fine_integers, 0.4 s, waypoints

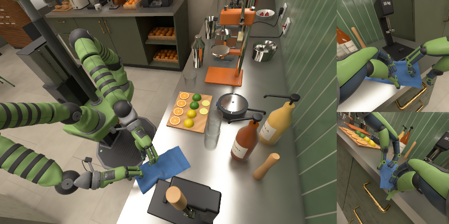R 519 -419 7, 26 24 -94, 83 44 34, 39, tips 15 14 147, 23 68 144, 6 68 144. L 556 -339 36, 11 -37 -92, -94 27 -23, 34, tips 15 -17 147, 23 -66 144, 6 -66 144. Camera 828 -546 707, -30 56 -77, 94 32 -14
51926,-41892,682,15203,25743,5204,3946,1500,1377,14659,2307,6811,14377,559,6835,14386,55642,-33945,3575,17327,-24024,5649,3365,1503,-1711,14652,2296,-6572,14360,601,-6579,14382

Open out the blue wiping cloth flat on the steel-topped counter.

51932,-41836,538,15235,25770,5185,3988,1514,1393,14660,2303,6750,14372,660,6853,14381,55985,-35853,3497,17976,-24081,4559,3330,1462,-1624,14618,2294,-6501,14358,597,-6504,14381
